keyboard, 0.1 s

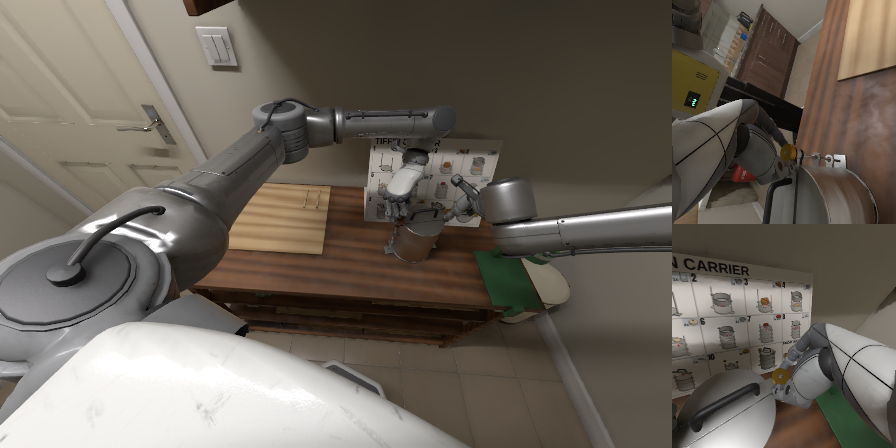R 330 483 430, -25 94 24, 71 1 71, 12, tips 15 31 134, 17 70 135, 7 49 68, -11 47 60. L 178 482 412, 24 94 -25, 71 0 71, 12, tips 15 -31 134, 16 -70 135, 7 -48 68, -11 -47 60. Base. Head 25 51. Camera 659, 0 78 63, 100 0 0

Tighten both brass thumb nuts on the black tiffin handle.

R> x12 thumb -1 -10 3 index -1 11 3 L> a1 x12 thumb 0 8 2 index -1 -10 3
